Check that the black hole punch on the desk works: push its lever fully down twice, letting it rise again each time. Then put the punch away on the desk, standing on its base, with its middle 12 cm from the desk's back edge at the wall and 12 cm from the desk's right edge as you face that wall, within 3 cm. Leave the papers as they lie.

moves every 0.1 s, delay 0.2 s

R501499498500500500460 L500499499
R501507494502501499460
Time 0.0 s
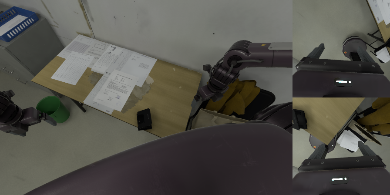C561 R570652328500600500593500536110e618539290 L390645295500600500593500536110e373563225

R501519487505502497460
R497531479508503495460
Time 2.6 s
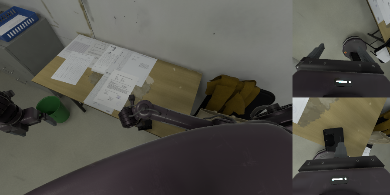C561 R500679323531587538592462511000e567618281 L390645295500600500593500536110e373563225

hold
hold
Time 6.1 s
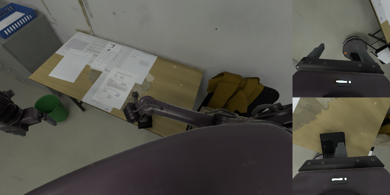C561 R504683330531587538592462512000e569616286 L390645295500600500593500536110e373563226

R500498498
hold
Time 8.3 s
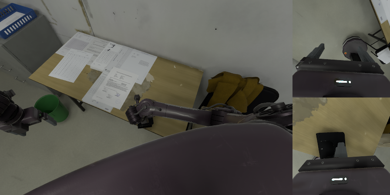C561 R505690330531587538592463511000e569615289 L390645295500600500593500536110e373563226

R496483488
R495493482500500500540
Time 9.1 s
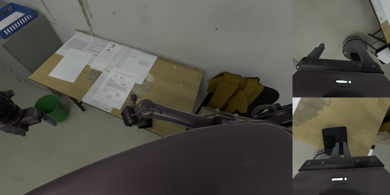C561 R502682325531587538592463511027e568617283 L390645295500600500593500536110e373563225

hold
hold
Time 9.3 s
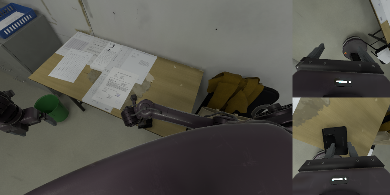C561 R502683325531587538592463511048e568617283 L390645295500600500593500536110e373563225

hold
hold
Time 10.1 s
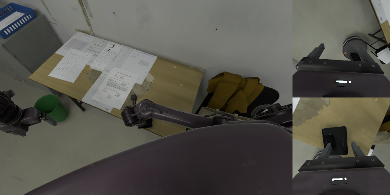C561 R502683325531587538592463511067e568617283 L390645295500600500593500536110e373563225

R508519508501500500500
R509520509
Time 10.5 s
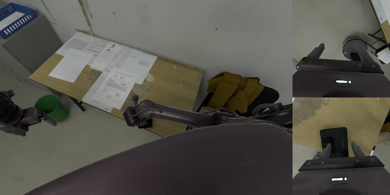C561 R504689328531587539592462511067e569615288 L390645295500600500593500536110e373563225

R503506502
hold
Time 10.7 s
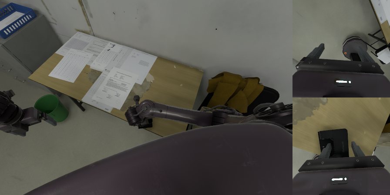C561 R505691329531587538592462511067e569615288 L390645295500600500593500536110e373563225

hold
R501500499500500501478
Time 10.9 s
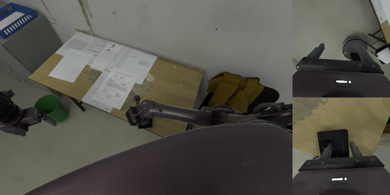C561 R505692329531587538592462511053e569614289 L390645295500600500593500536110e373563225

hold
hold
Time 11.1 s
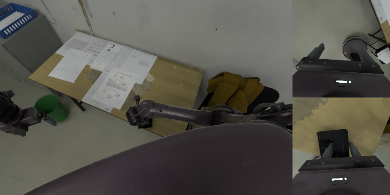C561 R505692329531587538592462511046e569614290 L390645295500600500593500536110e373563225

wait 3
R503493502
R507486506
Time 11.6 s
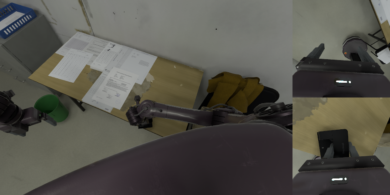C561 R505692329531587538592463511044e569614289 L390645295500600500593500536110e373563225

R514483515
R522482523500499500500e511496501
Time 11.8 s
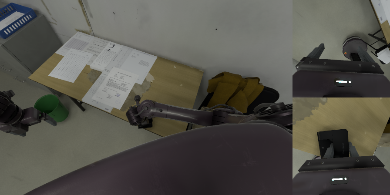C561 R506691329531587538592463511044e570614289 L390645295500600500593500536110e373563225

R528484530501498500500e514493505
R531487535501498500500e516491508
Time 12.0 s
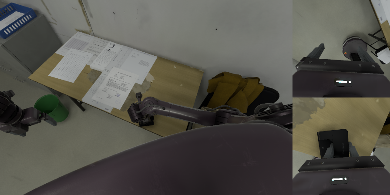C561 R508688332531587538592463511044e572614288 L390645295500600500593500536110e373563225

R533491537500498500500e517488510
R532492537500498500500
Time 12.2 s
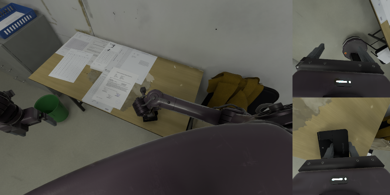C561 R514684339530587539592463513044e576613289 L390645295500600500593500536110e373563225

R532495536500498500500
R533496536500498501500
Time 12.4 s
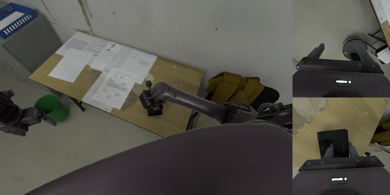C561 R521682347530587539592463514044e579610290 L390645295500600500593500536110e373562225

R533496536501498501500
R533497536501498500500
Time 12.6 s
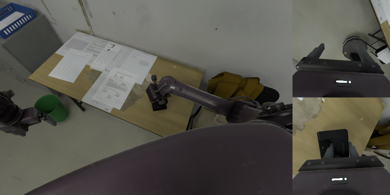C561 R530682357529587540591462516044e585605294 L390645295500600500593500536110e373562225

R533498536500497500500
R533499536
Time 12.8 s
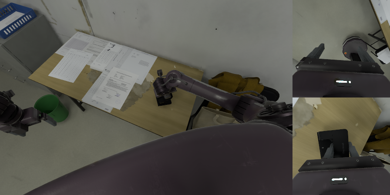C561 R536681363528587540591463517044e587603296 L390645295500600500593500536110e373562225

R533500536500498500500e504485514
R532500535501497500500
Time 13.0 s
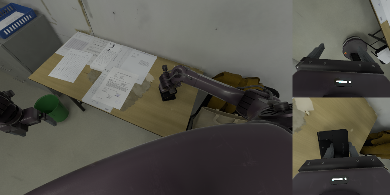C561 R543681371527587541591463519044e589599298 L390645294500600500593500536110e373562225

R533500536
R533502535500498501500
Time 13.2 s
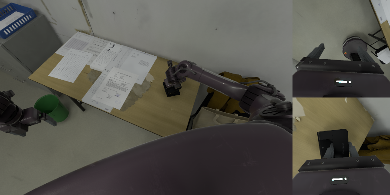C561 R550682380527587541590463521044e590596301 L390645294500600500593500536110e373562225

R532504534500498500500
R531505534501498500500
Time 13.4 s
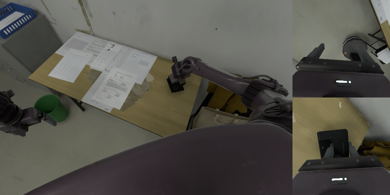C561 R559682390526587542590463522044e590593304 L390645294500600500593500536110e373562225

R527507530501498500500
R522508524500498500500
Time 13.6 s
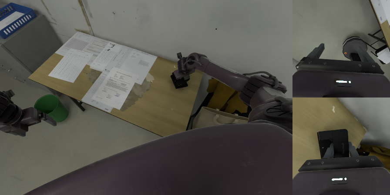C561 R566684398525587542590462524044e587592307 L390645294500600500593500536110e373562225

R514508515
R507507508
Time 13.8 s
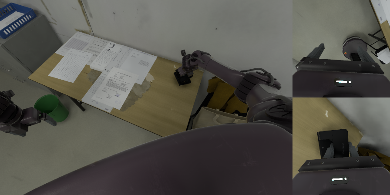C561 R572686404525587543589462525044e583592310 L390645294500600500593500536110e373562225

R502504502
hold
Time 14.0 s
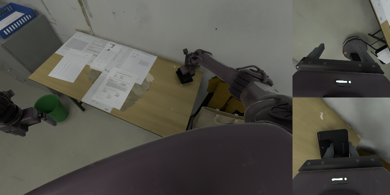C561 R575688408524587543589462526044e579592311 L390645294500600500593500536110e373562224

hold
R500498497500499500500
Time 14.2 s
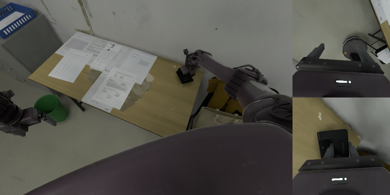C561 R576689408524587543589462526044e578592311 L390645294500600500593500536110e373562224

hold
hold
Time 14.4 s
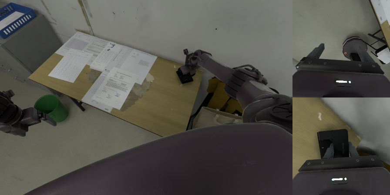C561 R576689408524587543589462526044e578592312 L390645294500600500593500536110e373562224

hold
hold
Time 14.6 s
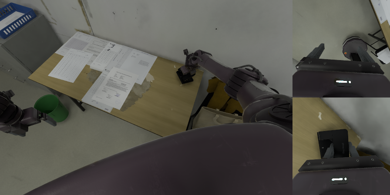C561 R576689408524587543589462526044e579592311 L390645294500600500593500536110e373562225

R499497498
R498497498500500501500
hold
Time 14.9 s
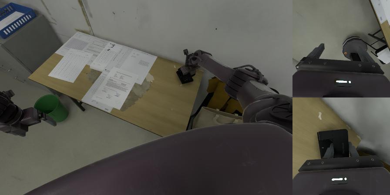C561 R576689408524587543589462526044e579592311 L390645294500600500593500536110e373562224

hold
R499502497
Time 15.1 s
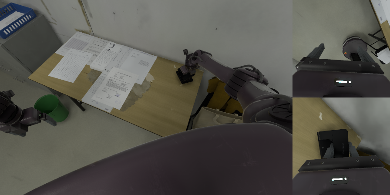C561 R575689408524587543589463527044e579592311 L390645294500600500593500536110e373562225

R499506497500501500500
R498507498
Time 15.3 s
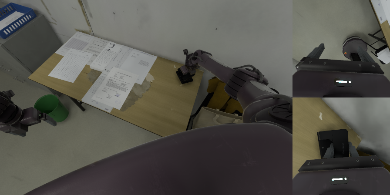C561 R575689408524587543589463526044e579592311 L390645294500600500593500536110e373562225

R499505499500500499522
R500503498
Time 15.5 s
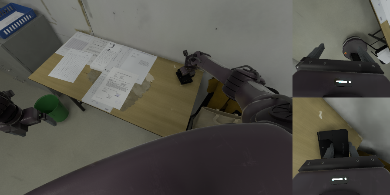C561 R575691408524587543589463526044e577593312 L390645294500600500593500536110e373562225

R500502496500500500500
hold
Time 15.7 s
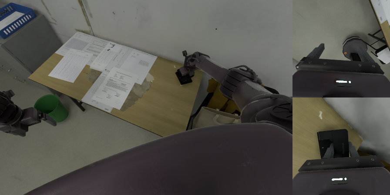C561 R575692409525587543589462526044e575593313 L390645294500600500593500536110e373562225

hold
hold
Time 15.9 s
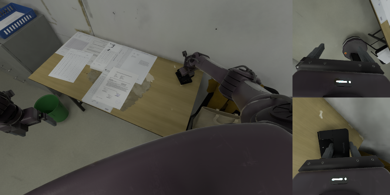C561 R575693408525587543589462526058e575593313 L390645294500600500593500536110e373562225

hold
hold
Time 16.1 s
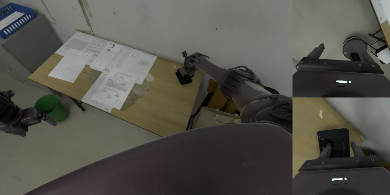C561 R575693408525587543589462526066e575593312 L390645294500600500593500536110e373562225

hold
R498490495
R495479490
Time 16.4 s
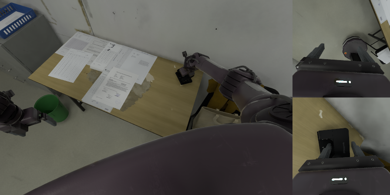C561 R575693408525587543589462526066e575594312 L390645294500600500593500536110e373562225

R494470485
R492466482e528488492
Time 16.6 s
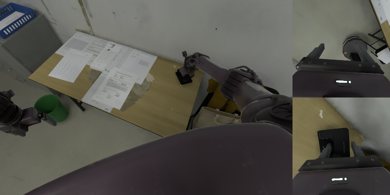C561 R574691407525587543589462526066e578593311 L390645294500600500593500536110e373562225

R491464482
R491466483
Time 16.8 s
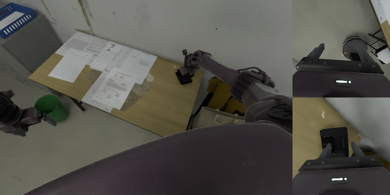C561 R573685404525587543589462526066e585592308 L390645294500600500593500536110e373562225

R492472485
R494478489
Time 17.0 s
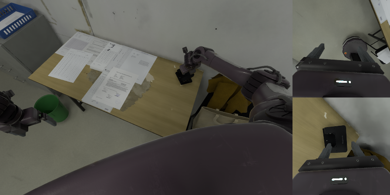C561 R570675400525587543589462526066e593588306 L390645294500600500593500536110e373562225

R497488494
hold
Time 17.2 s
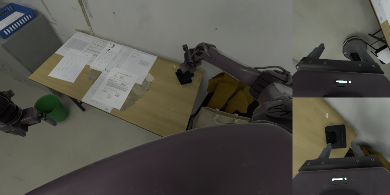C561 R569670397525587543589462526066e595586305 L390645294500600500593500536110e373562225

R500499499
hold
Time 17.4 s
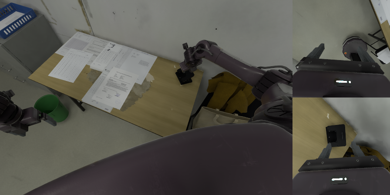C561 R568668396525587543589462526066e596586305 L390645295500600500593500536110e373562225

hold
hold
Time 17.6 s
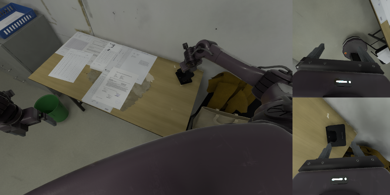C561 R568668396525587543589462526066e596586305 L390645294500600500593500536110e373562225

hold
hold
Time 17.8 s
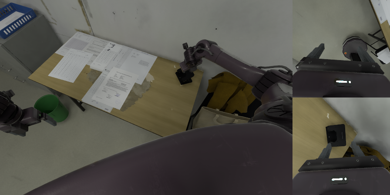C561 R568668396525587543589462526066e596586305 L390645294500600500593500536110e373562225

hold
hold
